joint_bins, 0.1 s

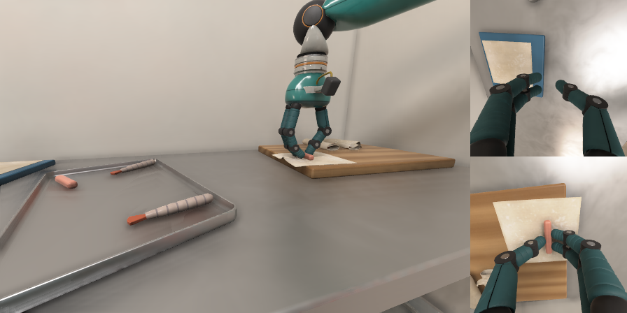R joints 129 83 -102 106 106 -77 -36, 504 -284 887, 0 0 -100, 14 99 0, 8, tips 0 -13 145, 12 12 147, -12 12 147. L joints 116 92 -79 113 97 -82 47, 507 308 936, 19 0 -98, -98 1 -19, 21, tips 0 20 145, 12 -19 146, -12 -18 147. Torso joints 378. Base. Head -18 12. Camera 183 -29 954, 93 -30 -21, -31 -95 0

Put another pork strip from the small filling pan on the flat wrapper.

128 128 128 128 128 128 128 0 128 126 129 128 129 129 128 130 129 128 128 128 128 128 128 128 44 128 128 128 128 128 128 128 128 128 128 128 128 128 128 128
